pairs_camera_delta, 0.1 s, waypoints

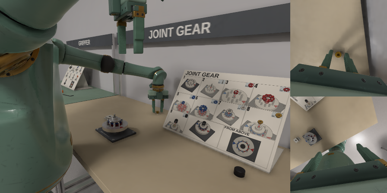R -40 -121 426, 0 97 24, 41 22 -88, 110. L 74 80 989, 0 97 24, 99 -4 17, 36. Base. Camera 338, 0 -97 -24

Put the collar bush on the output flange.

R: position x=+0 y=+0 z=+0 | L: position x=+0 y=+0 z=+0 rotation rx=+0.0 ry=+0.5 rz=+0.2 grip=-36 | base forward=+0 left=+0 turn_left=+0.0
